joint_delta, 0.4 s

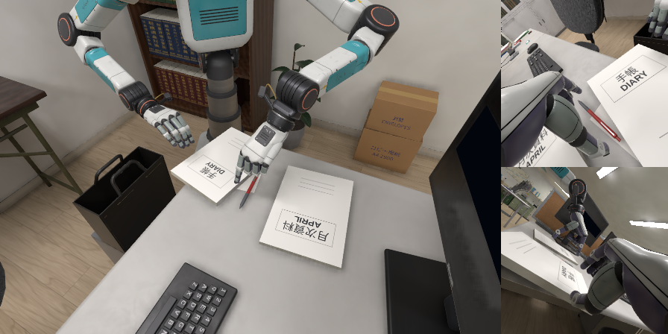R joints -45 42 -2 131 29 5 -4, 311 -181 760, 58 32 -75, 66 36 67, 44, tips 15 19 122, 21 77 123, 4 78 123, -13 78 120, -28 80 107. L joints 69 32 -84 100 70 -49 7, 482 -33 769, -13 -4 -99, -48 88 3, 64, tips 18 10 122, 16 -103 119, 7 -36 87, -9 -31 79, -18 -32 71. Torso joints 340. Camera 947 -184 1273, -67 21 -71, 31 95 -2

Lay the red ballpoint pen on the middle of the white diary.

R503508503498503501505501t500499500i500500500m500500500r500500500l500500500 L500500500494509501486498t498497500i500501501m500500500r500500499l500500500
